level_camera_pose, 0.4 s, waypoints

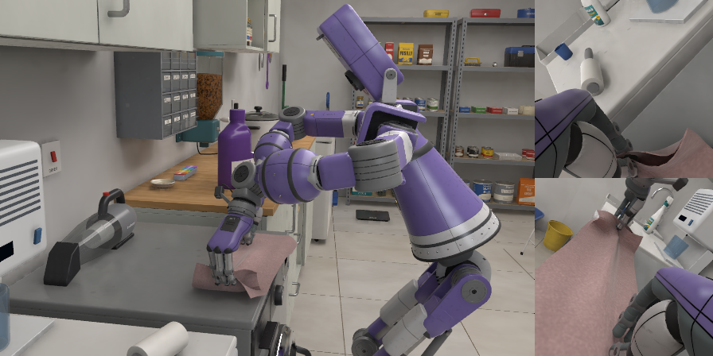R -43 483 1438, -9 97 -23, -36 -24 -90, 6, tips 15 36 124, 21 57 125, 4 57 125, -12 58 122. L -87 451 1082, 0 100 2, 42 -2 91, 0, tips 16 -40 125, 22 -52 126, 3 -47 126, -12 -47 122. Camera 502, 0 21 98, 100 -2 0
R489621610491597477464476410006t500500500i500500500m500500500r500500500 L478613520500600502542498591000t500500500i500500500m500500500r500500500

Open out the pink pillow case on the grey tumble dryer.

R488622611491597477465476410014t497492502i500500501 L480617520503600508536492593000t505458474i496528485m503513492
